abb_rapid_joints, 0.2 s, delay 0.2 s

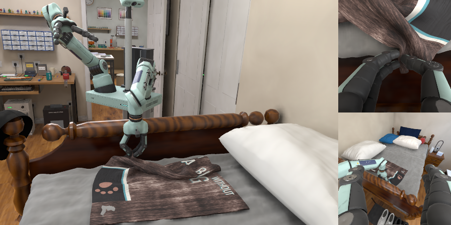R joints -10 52 55 52 -38 54 44, 710 242 1450, 30 87 -39, 94 -33 0, 152, tips 0 -92 177, 15 91 178, -15 91 178. L joints 23 59 -9 42 -37 91 83, 681 559 938, -8 -5 -99, 70 -71 -2, 0, tips 0 27 175, 15 4 175, -15 5 175. Torso joints 578. Camera 1598 1186 1526, -85 -42 -32, -46 89 5
T_ROB_R: MoveAbsJ [-9.6,51.8,55.5,51.5,-37.5,53.9,44.1], vmax, fine, tool0;
T_ROB_R: g_MoveTo 152.3;
T_ROB_R: Set_thumb [0.0,-92.2,176.8];
T_ROB_R: Set_index [15.2,90.8,178.1];
T_ROB_R: Set_middle [-15.2,90.6,178.4];
T_ROB_L: MoveAbsJ [23.3,58.9,-8.5,41.9,-37.2,90.8,83.2], vmax, fine, tool0;
T_ROB_L: g_MoveTo 0.0;
T_ROB_L: Set_thumb [0.0,26.6,174.6];
T_ROB_L: Set_index [15.2,4.0,175.0];
T_ROB_L: Set_middle [-15.2,4.6,174.6];
Set_torso [578.1];

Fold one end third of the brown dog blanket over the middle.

T_ROB_R: MoveAbsJ [-9.5,51.7,55.5,51.6,-37.5,53.8,44.1], vmax, fine, tool0;
T_ROB_R: Set_thumb [0.0,-92.1,176.9];
T_ROB_R: Set_index [15.2,90.2,178.1];
T_ROB_R: Set_middle [-15.2,90.5,178.5];
T_ROB_L: MoveAbsJ [18.3,57.3,-9.7,39.0,-38.2,93.7,85.2], vmax, fine, tool0;
T_ROB_L: Set_thumb [0.0,21.6,173.5];
T_ROB_L: Set_index [15.2,7.1,173.5];
T_ROB_L: Set_middle [-15.2,7.4,173.7];
